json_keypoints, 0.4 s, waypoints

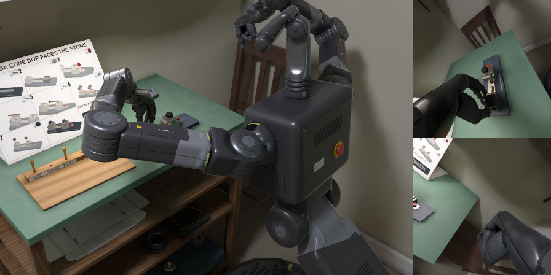R 431 -234 255, 0 0 -100, 100 0 0, 0, tips 22 44 80, 18 48 125, 6 44 75, -10 40 66, -22 38 59. L 502 169 74, 0 1 -100, -36 93 1, 28, tips 16 -25 124, 24 -69 126, 5 -67 125, -10 -43 56, -22 -41 51. Camera -457 898 810, 57 -61 -55, -72 -69 2
{"right": {"points": [430.9, -233.6, 375.0, 421.1, -234.1, 255.0, 441.1, -234.1, 255.0], "thumb": [21.6, 44.0, 80.3], "index": [17.7, 47.8, 124.6], "middle": [6.2, 43.8, 74.6], "ring": [-10.2, 39.9, 66.0], "little": [-22.4, 38.3, 59.3]}, "left": {"points": [501.7, 167.8, 193.8, 493.4, 191.6, 74.0, 510.5, 146.5, 73.6], "thumb": [15.7, -24.7, 124.5], "index": [24.0, -69.0, 126.3], "middle": [5.3, -67.1, 125.3], "ring": [-10.0, -43.0, 56.2], "little": [-21.7, -40.8, 51.1]}}

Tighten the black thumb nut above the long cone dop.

{"right": {"points": [431.0, -234.7, 373.8, 421.4, -234.6, 253.8, 441.4, -234.6, 253.9], "thumb": [21.4, 44.1, 80.7], "index": [17.2, 48.4, 124.4], "middle": [6.4, 43.3, 75.0], "ring": [-10.2, 39.9, 66.7], "little": [-22.4, 38.4, 59.2]}, "left": {"points": [501.6, 167.8, 193.7, 484.2, 189.6, 73.7, 518.4, 145.7, 73.7], "thumb": [14.7, -21.7, 124.5], "index": [24.0, -71.5, 125.6], "middle": [6.1, -72.3, 125.3], "ring": [-9.9, -39.3, 64.3], "little": [-21.5, -39.4, 58.7]}}
